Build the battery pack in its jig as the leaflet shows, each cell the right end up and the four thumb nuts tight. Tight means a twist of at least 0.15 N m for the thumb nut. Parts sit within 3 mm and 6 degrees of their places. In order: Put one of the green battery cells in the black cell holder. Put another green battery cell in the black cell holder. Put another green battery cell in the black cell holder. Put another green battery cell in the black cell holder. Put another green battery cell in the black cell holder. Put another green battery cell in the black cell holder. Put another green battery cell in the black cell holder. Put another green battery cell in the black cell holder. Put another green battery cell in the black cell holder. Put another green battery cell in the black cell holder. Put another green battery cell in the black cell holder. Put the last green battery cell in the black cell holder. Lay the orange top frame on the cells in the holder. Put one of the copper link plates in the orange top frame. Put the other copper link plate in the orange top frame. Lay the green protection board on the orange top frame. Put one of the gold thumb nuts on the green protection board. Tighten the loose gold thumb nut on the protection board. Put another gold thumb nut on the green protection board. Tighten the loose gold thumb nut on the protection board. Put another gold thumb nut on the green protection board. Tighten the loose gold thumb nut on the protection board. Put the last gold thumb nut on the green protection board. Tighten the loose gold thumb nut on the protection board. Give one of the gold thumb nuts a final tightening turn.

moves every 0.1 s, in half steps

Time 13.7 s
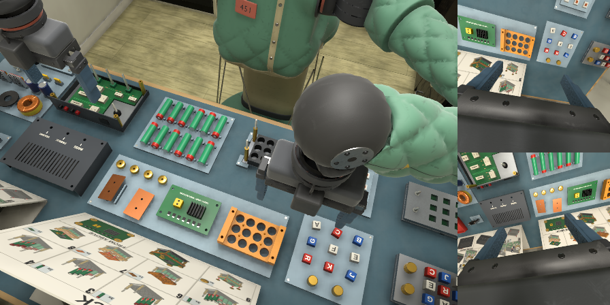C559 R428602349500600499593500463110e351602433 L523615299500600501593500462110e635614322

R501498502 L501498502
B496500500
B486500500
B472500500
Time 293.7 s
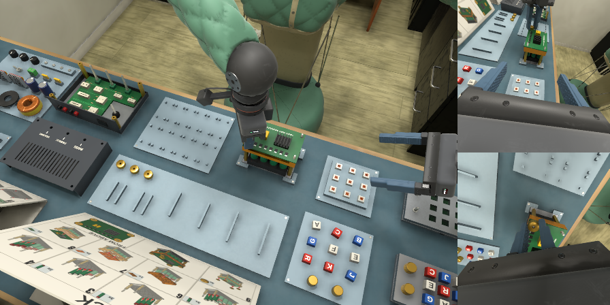C559 R507651354501600500495500600021e437544447 L569640334415540534537500593096e703629406

R499494503500608500500e563462498
R497496503500572500500
hold
hold
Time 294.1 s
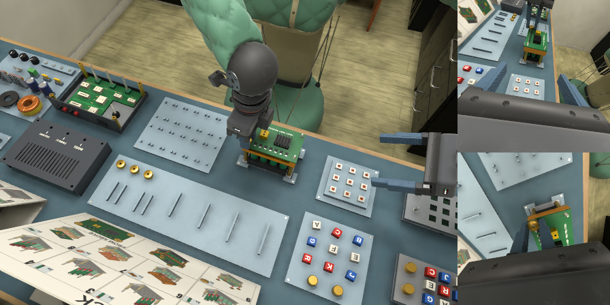C559 R508651353501600500546500589020e445537449 L569640334415540534537500593096e703629406

R497496503500500500500
hold
hold
R497496503500502500500
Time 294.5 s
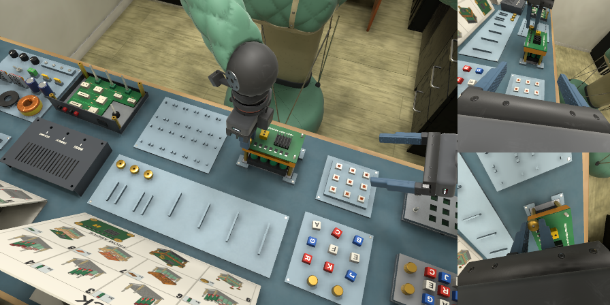C559 R508651353501600500546500589020e445537449 L569640334415540534537500593096e703629406

R497496503500506500500
R497496503500508500500
R497496503501510502500
R497496503501510502500
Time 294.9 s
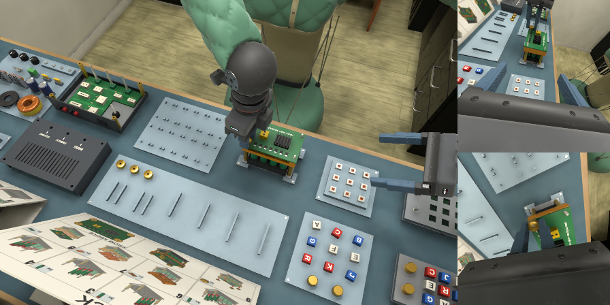C559 R507651353501600500552499585020e446536449 L569640334415540534537500593096e703629406

R497496503500510500500
hold
hold
R499496503500500500490
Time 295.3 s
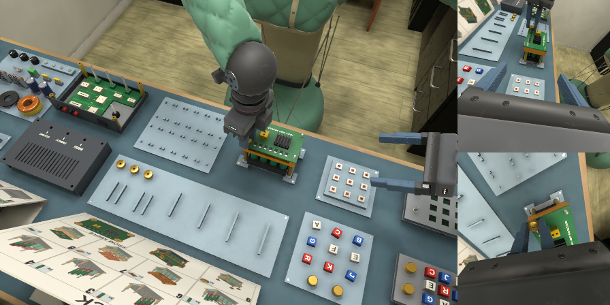C559 R507651353501600500556499583020e447535449 L569640334415540534537500593096e703629406

hold
hold
hold
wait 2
R499496503500504500500
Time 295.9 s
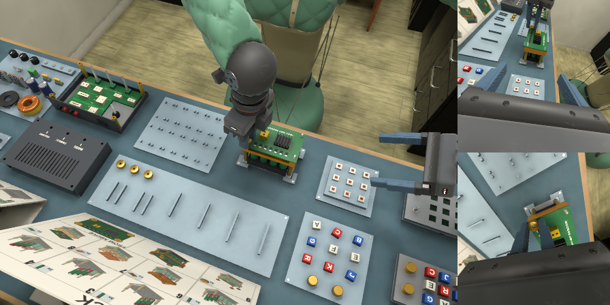C559 R507651353501600500556499583020e447535449 L569640334415540534537500593096e703629406

R499498503500510500500
R499498503500512500500
R499496503500512500500
R499496503500512500500
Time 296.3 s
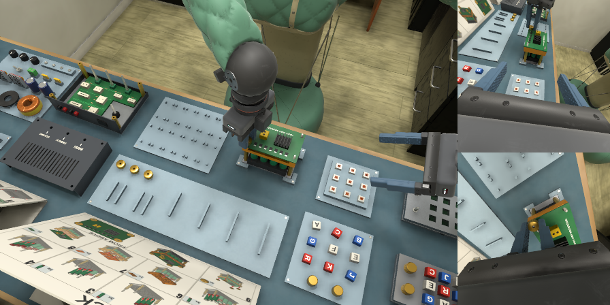C559 R507651353501600500562499579020e448535450 L569640334415540534537500593096e703629406

R499496503500512500500
hold
R499496503500504500500
hold
hold
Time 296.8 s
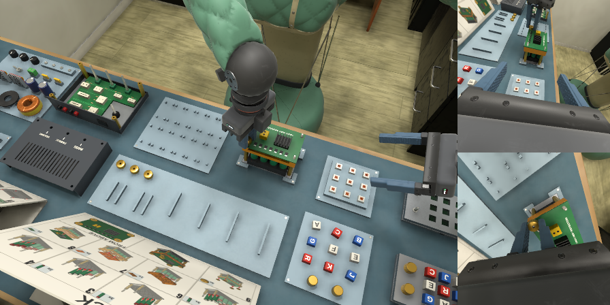C559 R507651353501600500565499576020e449534450 L569640334415540534537500593096e703629406

R499496503500502500515
R499496503500502500507
hold
hold
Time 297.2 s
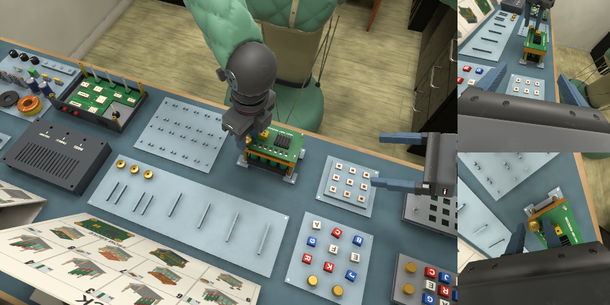C559 R507651353501600500565499576026e449534450 L569640334415540534537500593096e703629406

hold
hold
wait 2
R499498503498454501500
R500498504498406501500
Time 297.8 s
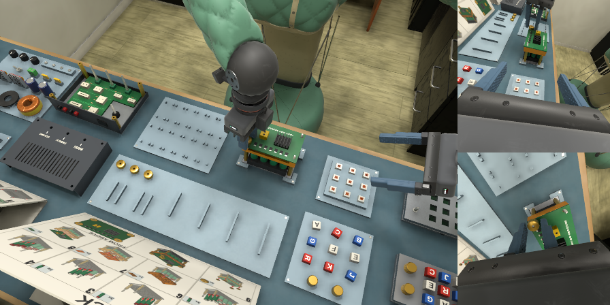C559 R507651353501600500548500588027e447535449 L569640334415540534537500593096e703629406

R497498503500386500500
R497498503500386500500
R499498503500386500500
R501496504500394500500
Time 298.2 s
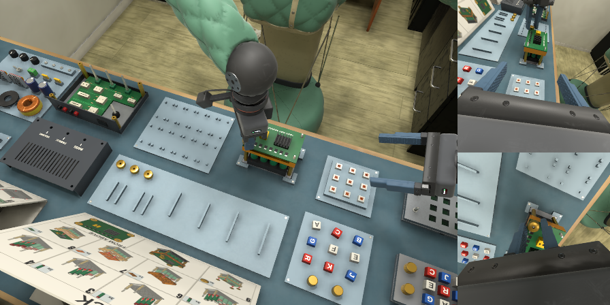C559 R507651354501600501467499595027e435546447 L569640334415540534537500593096e703629406

R501496502500430500500
hold
R499498503498496501500
hold
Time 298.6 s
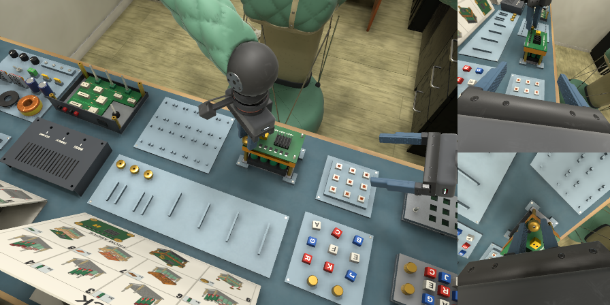C559 R507651354500600500449500586027e431550446 L569640334415540534537500593096e704629406

hold
R499498503500500500473
hold
R499496503
hold
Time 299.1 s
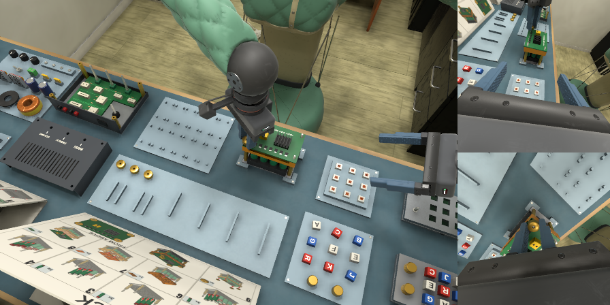C559 R507651354500600501449500586021e431550446 L569640334415540534537500593096e703629406

R499496503499502498500
R499496503499508498500
R499496503500516500500
R499496503500522500500
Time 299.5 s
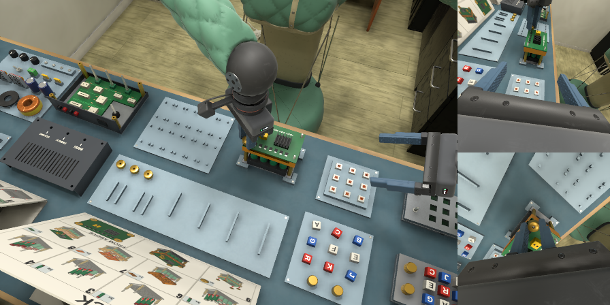C559 R507651354501600500453500588021e431550446 L569640334415540534537500593096e703629406

R499496503500522500500
hold
hold
hold
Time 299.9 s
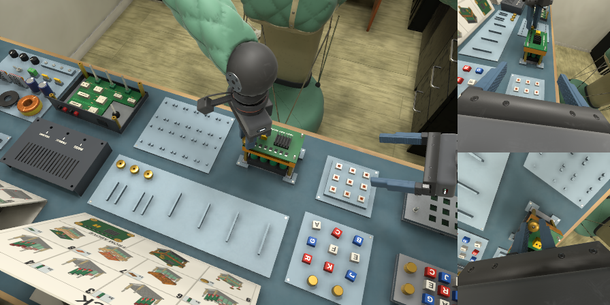C559 R507651354501600501462500592021e432549446 L569640334415540534537500593096e703629406

R499494503500510500500
R499494503500518500500
R501496502500522500500
R501496504500520500500
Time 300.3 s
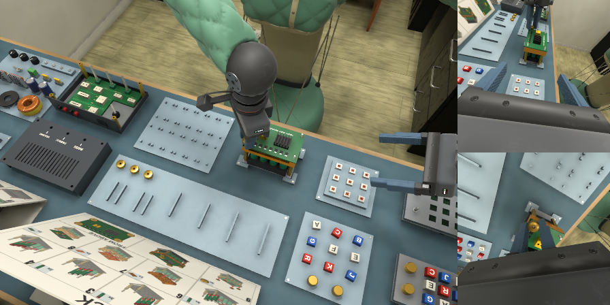C559 R507651354501600501471500596021e433548447 L569640334415540534537500593096e703629406

R501496502500512500500
R499496503
hold
hold
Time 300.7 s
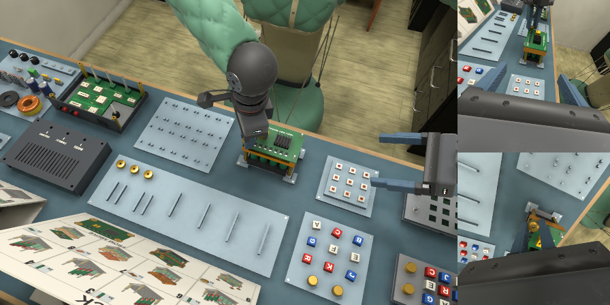C559 R507651354501600501476499597020e434547447 L569640334415540534537500593096e703629406

R499496503500508500500e513504489
R499496503500516500500
R499496503500520500500
R499494503500520500500
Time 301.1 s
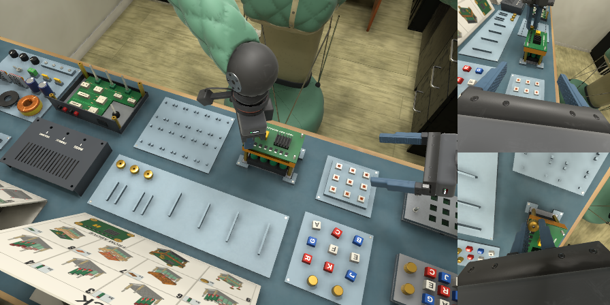C559 R507651354501600501487499599020e436545447 L569640334415540534537500593096e703629406

hold
R499494503498506501500
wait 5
R499492503
hold
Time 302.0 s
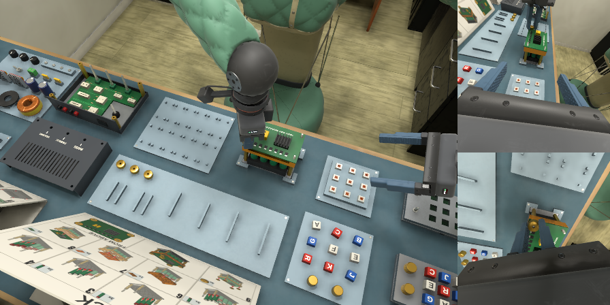C559 R507651354501600500491500600020e437544447 L569640334415540534537500593096e703629406

hold
R499492503499508498500
R499492503499516498500
R499494503500522500500
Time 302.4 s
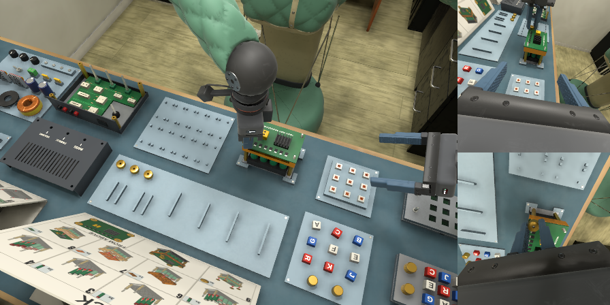C559 R507651354501600500498500600020e437544448 L569640334415540534537500593096e704629406

R499492503500522500500
R499492503500514500500
hold
hold
R499494503500502500514
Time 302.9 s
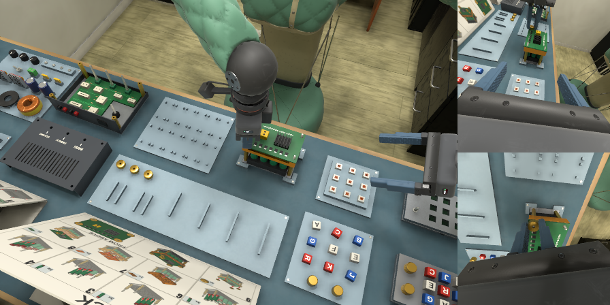C559 R507651354501600500506500600020e438542448 L569640334415540534537500593096e704629406

R499494503500500500508
hold
hold
hold
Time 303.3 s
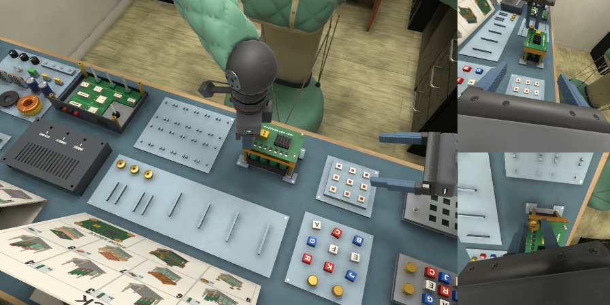C559 R507650354501600500506500600028e438542448 L569640334415540534537500593096e703629406

R499498503
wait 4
R499498503
R499500503
hold
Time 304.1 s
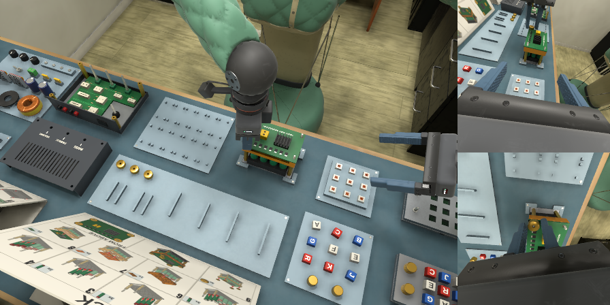C559 R507651354501600500506499600028e438543448 L569640334415540534537500593096e703629406

hold
hold
R499486503
R501476502
R501466502
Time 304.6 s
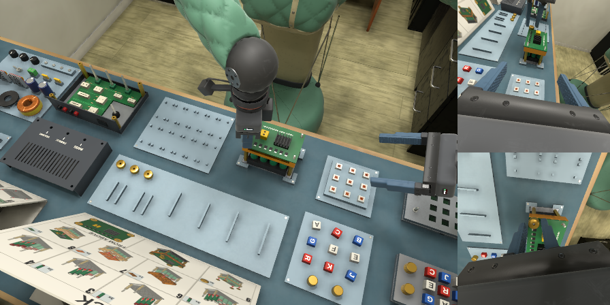C559 R507648354501600500506499600028e438542448 L569640334415540534537500593096e703629406

R499464503500496500500
R488466502500476500500
R476472498500452500500
R454486496498432501500
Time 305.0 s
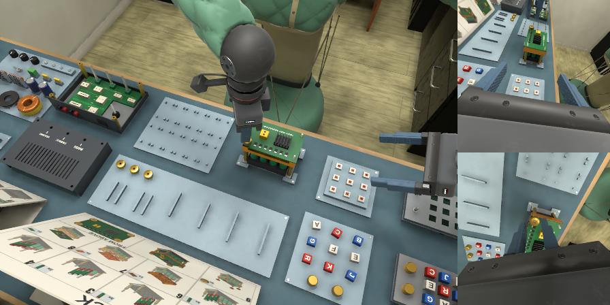C559 R504642353501600501483500599028e434542450 L569640334415540534537500593096e703629406

R438502493498422501500
R420514492500414500500e438564493
R410518489500408500500
R401520486500402500500
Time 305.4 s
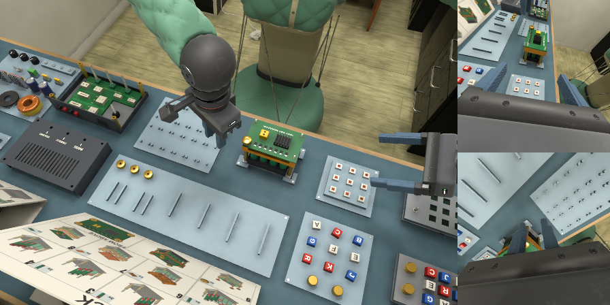C559 R487646351501600501428500569028e420553452 L569640334415540534537500593096e703629406

R399524487500400500500
R399526487498402501500e443572502
R398528485498402501500
R405528486498400501500
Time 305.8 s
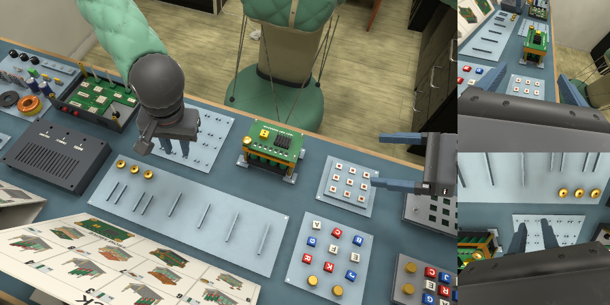C559 R466651347500600500400500504028e406566455 L569640334415540534537500593096e704629406

R413530490500398500500e461568499
R426528491500402500500
R440528493498404501500
R459530494498412501500
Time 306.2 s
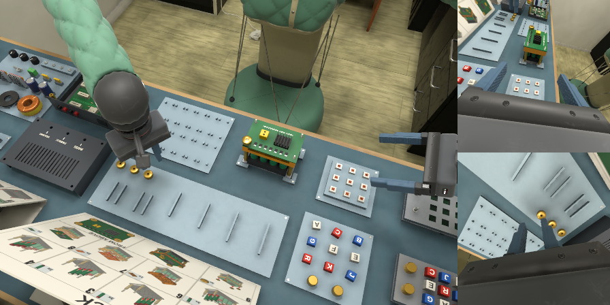C559 R451658345500600500421500439028e397578457 L569640334415540534537500593096e704629406

R477530496498416501500e496544484
R489532498500426500500
R492532501500436500500
R493530503500458500500
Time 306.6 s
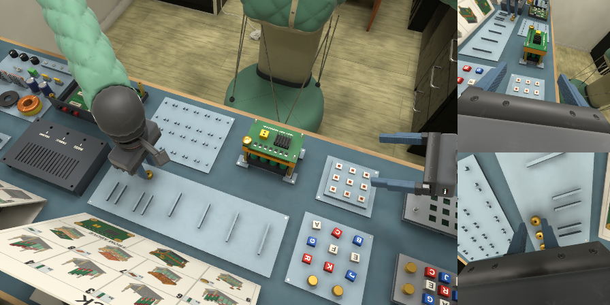C559 R449665344500600500460500408028e395585456 L569640334415540534537500593096e704629406

R493520503
R494510502
hold
hold
R501500502
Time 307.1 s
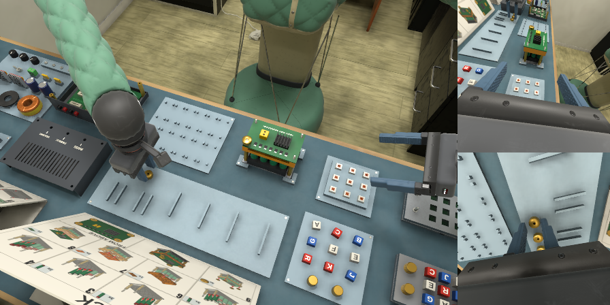C559 R448668344500600500463500407028e394587456 L569640334415540534537500593096e704629406

R499504503
R498508501
R498510501
R501508502
